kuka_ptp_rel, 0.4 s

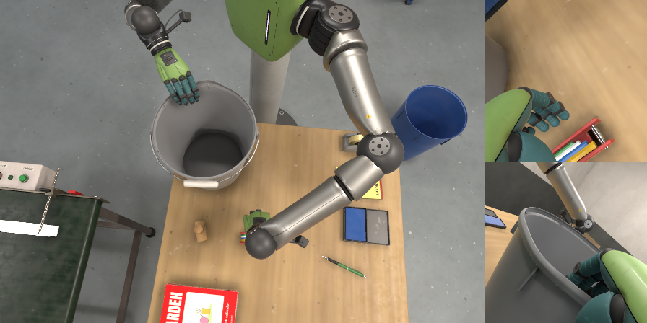R joints 42 30 -37 131 71 -67 -2, 390 26 229, 11 45 -89, 23 86 46, 30, tips 15 22 124, 21 67 126, 4 67 125, -12 68 122, -28 71 109. L joints 100 57 -121 75 -62 80 52, 524 433 56, 24 20 -95, 71 63 31, 75, tips 15 -2 124, 21 -92 125, 4 -92 125, -12 -92 121, -27 -89 109. Camera 631 460 1027, -23 -22 -95, -69 72 0

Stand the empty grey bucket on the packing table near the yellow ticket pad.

R: GRIP(14.1)
R: SET_thumb({thumb_x 0.1, thumb_y 6.3, thumb_z 0.1})
R: SET_index({index_x 0.0, index_y -7.4, index_z 0.1})
R: SET_middle({middle_x 0.0, middle_y -6.3, middle_z 0.1})
R: SET_ring({ring_x 0.0, ring_y -6.3, ring_z 0.0})
R: SET_little({little_x -0.2, little_y -7.5, little_z 0.1})
L: PTP_REL {A1 8.84, A2 4.97, A3 2.45, A4 1.74, A5 -4.59, A6 6.66, A7 -1.36}
L: GRIP(75.8)
